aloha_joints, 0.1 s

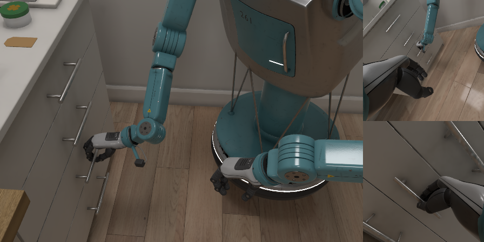R joints 44 9 -53 53 -49 -73 117, 604 -252 339, 33 -33 -88, 62 -63 47, 3, tips 16 41 124, 21 58 125, 5 59 124. L joints 62 67 -66 122 72 -43 -23, 470 200 533, 0 1 -100, -34 94 0, 33, tips 15 -23 125, 21 -71 125, 4 -71 126. Torso joints 22. Camera 861 479 1227, -45 -54 -71, -76 65 -1
[1.082, 1.163, -1.159, 2.132, 1.249, -0.745, -0.401, 0.34, 0.015, -0.023, 0.125, 0.021, -0.071, 0.125, 0.004, -0.071, 0.126, 0.760, 0.156, -0.920, 0.932, -0.850, -1.270, 2.039, 0.03, 0.016, 0.041, 0.124, 0.021, 0.058, 0.125, 0.005, 0.059, 0.124, 0.022]

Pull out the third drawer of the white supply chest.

[1.081, 1.163, -1.160, 2.131, 1.249, -0.744, -0.402, 0.34, 0.015, -0.023, 0.125, 0.021, -0.071, 0.126, 0.004, -0.071, 0.126, 0.798, 0.186, -1.027, 0.944, -0.762, -1.315, 2.072, 0.00, 0.019, 0.066, 0.112, 0.020, 0.042, 0.118, 0.005, 0.051, 0.121, 0.022]
